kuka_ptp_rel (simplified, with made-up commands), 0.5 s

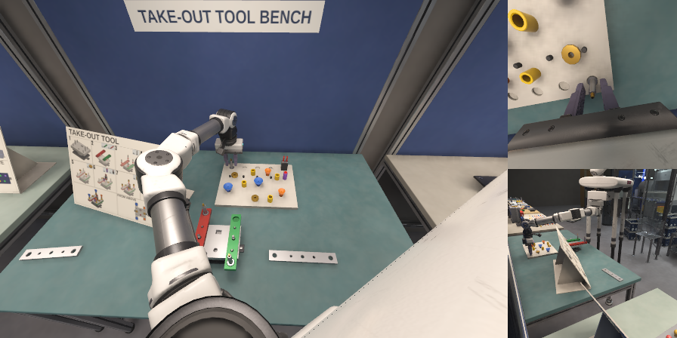R joints -5 93 104 58 80 79 -21, 850 -264 43, 1 0 -100, 52 86 0, 29. Torso joints 683. Base. Camera 241 -40 628, 62 -35 -70, -49 -87 0

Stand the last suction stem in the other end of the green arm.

GRIP(0.0)
